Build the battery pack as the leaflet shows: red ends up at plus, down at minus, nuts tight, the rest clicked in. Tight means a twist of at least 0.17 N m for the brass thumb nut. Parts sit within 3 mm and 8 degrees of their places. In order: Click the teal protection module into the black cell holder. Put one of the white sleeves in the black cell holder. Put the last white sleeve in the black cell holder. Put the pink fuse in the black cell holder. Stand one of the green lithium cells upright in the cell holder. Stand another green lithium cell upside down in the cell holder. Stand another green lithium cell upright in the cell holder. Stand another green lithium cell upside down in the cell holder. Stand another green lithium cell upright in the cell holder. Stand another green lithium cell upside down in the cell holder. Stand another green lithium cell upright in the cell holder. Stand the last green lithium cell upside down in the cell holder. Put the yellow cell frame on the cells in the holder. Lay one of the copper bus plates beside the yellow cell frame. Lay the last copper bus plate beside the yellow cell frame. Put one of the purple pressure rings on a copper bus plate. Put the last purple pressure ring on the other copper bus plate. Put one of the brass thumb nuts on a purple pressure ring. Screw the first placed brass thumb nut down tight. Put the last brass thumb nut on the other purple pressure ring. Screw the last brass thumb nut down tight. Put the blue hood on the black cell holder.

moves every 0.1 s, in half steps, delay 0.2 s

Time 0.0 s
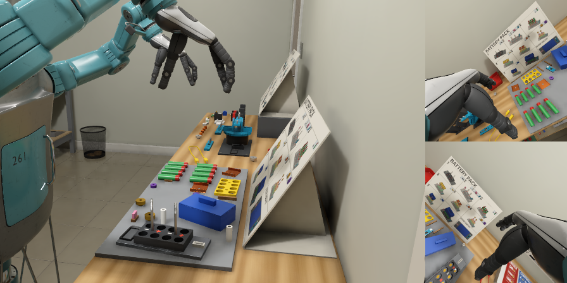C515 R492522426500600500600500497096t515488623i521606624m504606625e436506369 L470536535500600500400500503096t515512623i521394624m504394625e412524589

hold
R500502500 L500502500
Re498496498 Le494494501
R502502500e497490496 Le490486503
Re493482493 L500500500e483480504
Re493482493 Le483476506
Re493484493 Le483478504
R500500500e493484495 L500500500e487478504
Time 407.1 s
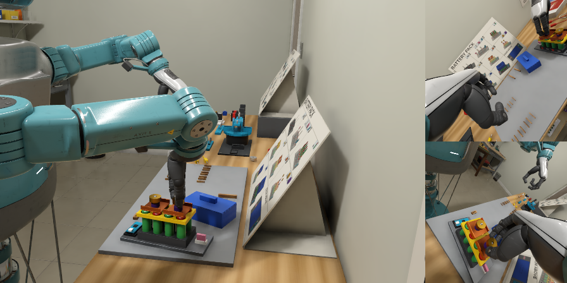C515 R484580428499600500487500599020t515528624i524564625m506562626e432532367 L473559514500600500408499539012t518472607i518434608m506456574e417517588

R500500500500594498500t501510497i499494498m500495497e467462450
R500500500502588498500t501512497i499493498m499493497
R500498500502584498500
R500498500500582500500e496482496
R500500500500584500500
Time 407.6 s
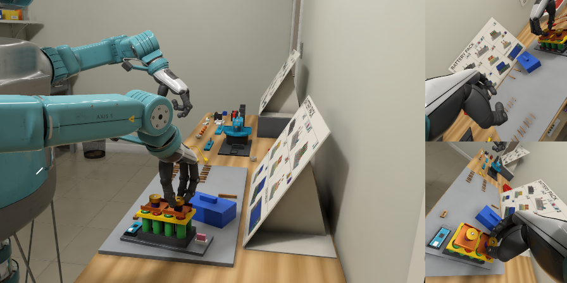C515 R484581428499600499562501579017t515530624i524562625m506562625e424526355 L473559514499600500408499539012t518472607i518434608m506456574e416517588

R500500500500594498500
R500498500500602498500
R500498500500608498500e539496559
R502500500500612498500
R502500500498614498500e547500591
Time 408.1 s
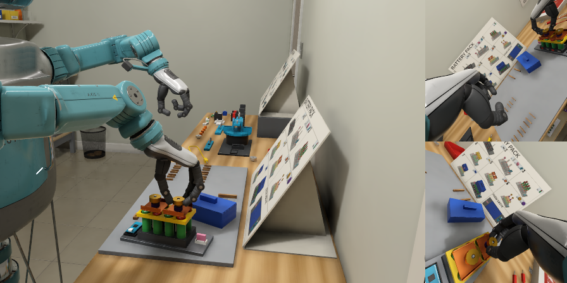C515 R484581428499600499600501508017t515530624i524562625m506562625e427523358 L473559514500600500408499539012t518472607i518434608m506456574e416517588

R500500500498614500500
R500500500498614500500e535496598
R500500500500608500500t501509498i499496499m500496498e527476598
R500498500498572500500t501503500i500499500m500498500e513470566
R500498500498526500500t500499500i500501500m500501500e502472526
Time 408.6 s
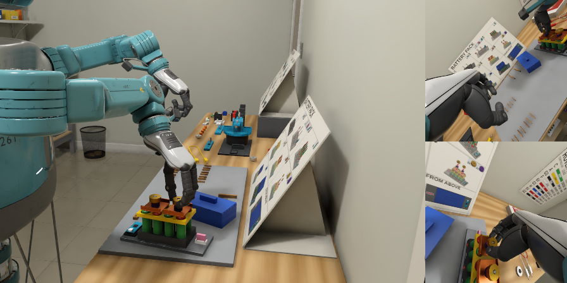C515 R484581428499600500559500419017t514529624i524561625m506562625e438524381 L473559514500600501408499539012t518472607i518434608m506456574e417517588

R500498500500464500500t500499500i500501500m500501500e492468478
R500498500502414500500t500498500i500502500m500502500
R498498500502388500500t500498500i500503500m500502500
R498498500500384500500t500497500i500503500m500503500
R500498500500384502500t501499500i500504500m500504500
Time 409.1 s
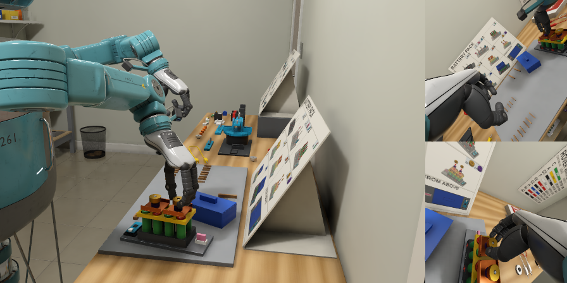C515 R485580428500600500572500431021t514527624i524564625m506564626e438516383 L473559514499600500408499539012t518472607i518434608m506456574e417517588

R500498500502386502500e453504409
R500498500502392500500t501500500
R500498500502400500500
R500500500502408502500e474504464
R502500498502414502500
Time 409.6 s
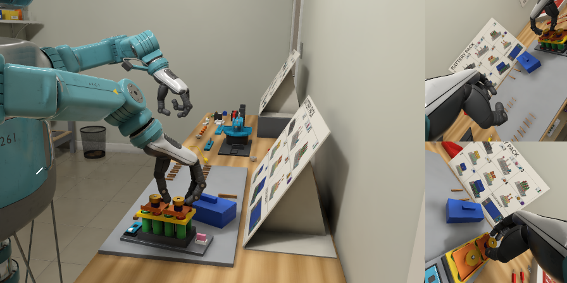C515 R484580428499600498597501524027t515525624i524568625m506568626e427516360 L473559514500600500408500539012t518472607i518434608m506456574e416517588

R502500498502418500500
R502502500502422500500
R502502500502422500500e512558508
R502500500502418500500t500502500i500498500m500498500e518572520
R500502500502408500500t500505500i500495500m500494500
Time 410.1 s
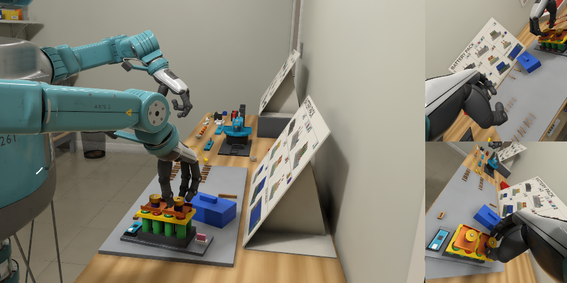C515 R484580428499600498560502580027t515525624i524568625m506568626e424520355 L473559514500600500408499539012t518472607i518434608m506456574e416517588

R500504500500398500500t500505500
R500502502502424500500t500505500i500495500m501494500
Rt500504500i500499500
R500500500498528500500t500504499i499499500m500498499
R500502498496580500500t500509497i499497499m500497498
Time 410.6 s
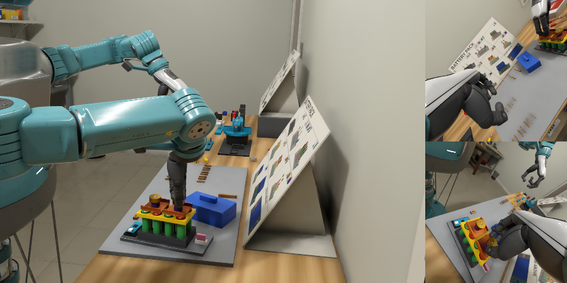C515 R484580428499600501486499599018t515529625i524563626m506562626e431533366 L474559514500600500408499539012t518472607i518434608m506456574e416517588

R500502498498600500500t501514496i499494498m499494497e459470433
R498500500500596498500t502512496
R498500502500588498500t503512497i499493498m499493498
R498500502502584498500
R498500502500582500500i499493498e498484498
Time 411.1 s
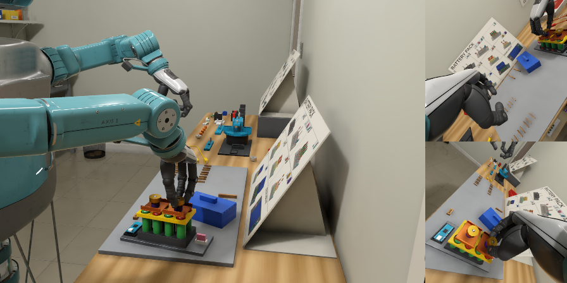C515 R484581427499600498552502586016t514531624i524563625m506562625e425527356 L473559514499600500408499539012t518472607i518434608m506456574e416517588

R500500502500586500500
R500500502500594498500
R500500502500602498500
R500500502498608498500e541496563
R500500502498614498500
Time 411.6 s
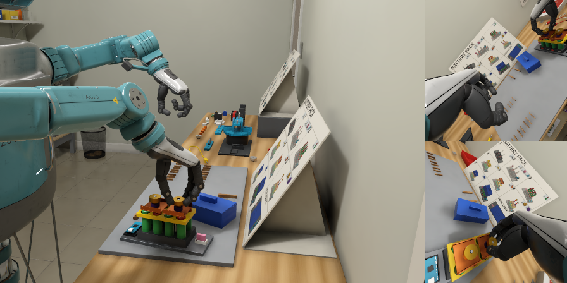C515 R484581428499600500597501523016t514531624i524563625m506561626e425523356 L473559514500600500408499539012t518472607i518434608m506456574e417517588

R502500502498616498500e547502593
R502500502498614500500
R500500502498614500500e535494602
R500500502496602500500t503509498i499496499m500496498e523470594
R500500502496564498500t501502500i500499500m500499500e513470566
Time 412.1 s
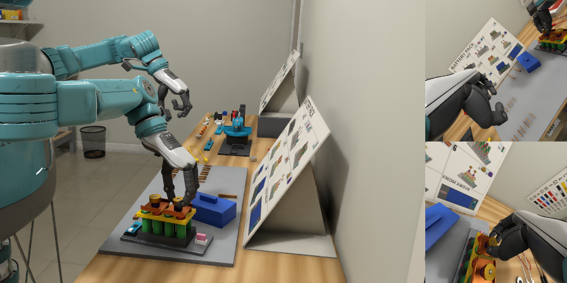C515 R484581428499600501578501438016t514530624i524562625m506561626e436524376 L473559514500600501408499539012t518472607i518434608m506456574e417517588

R500500500498528500500t500499500i500501500m500501500
R500500500500508500500t500498500i500501500m500501500
Rt500498500i500502500m500502500
Rt501498500i500503500m500503500
Rt501496500i500504500m500506500
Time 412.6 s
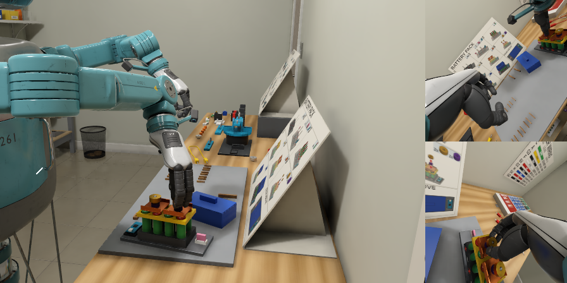C515 R484581428500600500538500408020t513528625i524564626m506563626e439520389 L473559514500600500408499539012t518472607i518434608m506456574e417517588

Rt501498500
hold
hold
R502500500500468500500m501500499e494486478
R502498500500422500500
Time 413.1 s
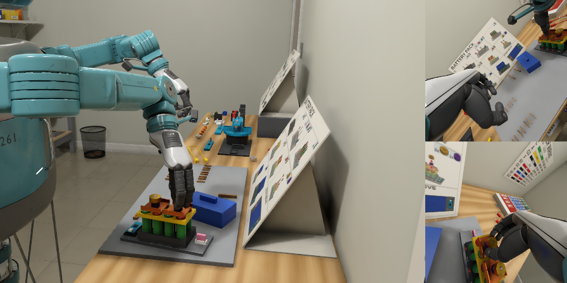C515 R484581428500600500538500408028t514525625i524568626m506569626e439520389 L473559514500600500408499539012t518472607i518434608m506456574e416517588

R500496498500394500500
R498496498500386502500e465482404
R498498498502384502500
R500498500502384502500e453494407
R500498500502386500500
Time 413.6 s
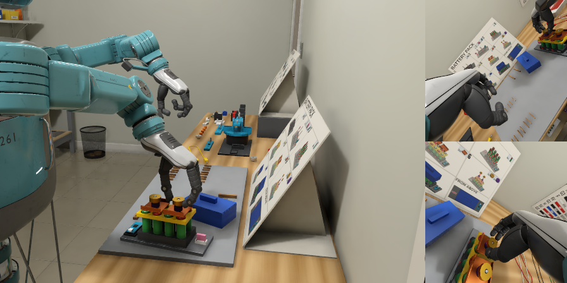C515 R484580428499600499592500460028t514525625i524568626m507568625e435516374 L473559514500600500408499539012t518472607i518434608m506456574e416517588

R500498500502390500500e461500439
R500500498502398502500e471494460
R502500498502412500500
R502500498502422500500
R502500500502424500500
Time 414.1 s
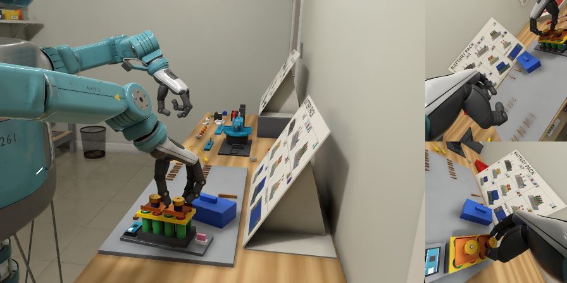C515 R484580428499600498584502554028t515525625i524568626m507568625e425515357 L473559514500600500408499539012t518472607i518434608m506456574e416517588

R504500500502422500500e512562506
R502502500502420500500t501502500i500498500m500499500e518582518
R500504500500408502500t501506500i500494500m500496500
R500502500500396500500
R500500502502420500500t500505500i500494500m500495500
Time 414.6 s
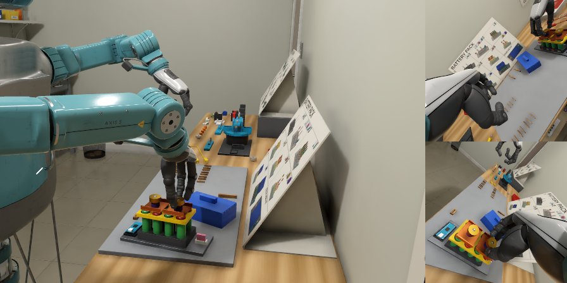C515 R484580428499600499529501596026t515527625i524567626m507568625e426527357 L473559514500600500408499539012t518472607i518434608m506456574e416517588

R500500502500464500500t499500500i500494500m500495500
R500502500498522500500t499500499i500494499m500495500
R502502498496574498500t499504499i499498499m499500500
R502502498498598498500t500511498i499498499m500499499
R502500498500596498500t502515496i498496498m500496497e467464450
